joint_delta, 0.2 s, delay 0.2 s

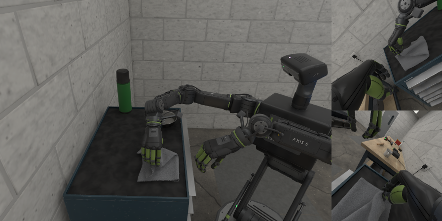R joints 101 56 -90 73 118 -58 -32, 603 -295 69, 14 15 -98, 70 69 20, 0, tips 12 41 124, 21 53 126, 3 54 126, -12 47 121, -28 49 109. L joints 112 12 -89 81 89 -57 31, 535 -108 141, 12 -12 -99, -71 69 -17, 26, tips 15 -26 124, 21 -67 125, 4 -68 125, -13 -68 122, -27 -69 110. Torso joints 349. Camera 1040 188 673, -61 -62 -49, -72 70 2

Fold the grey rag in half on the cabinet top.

R474499485541482555524500t507535482i498476489m502488494r500500500l500500500 Lt500500500i500499500m500500500l500500500
